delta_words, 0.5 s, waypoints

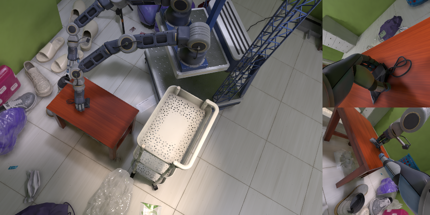R -304 1468 925, -1 99 -13, -4 -13 -99, 24, tips 47 87 62, 22 120 82, 4 127 88, -14 121 82. L -250 1480 660, 0 100 0, -14 0 99, 58, tips 13 -4 105, 18 -73 105, 3 -76 105, -10 -74 102. Camera 1842, 14 90 41, 99 -16 0

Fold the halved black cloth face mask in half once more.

R right 0 open 1t500500500i500500500m500502497r500500500 L right 1 down 4 away 1 tipaway 0 close 23t499494500i500510500m500508500r500510500
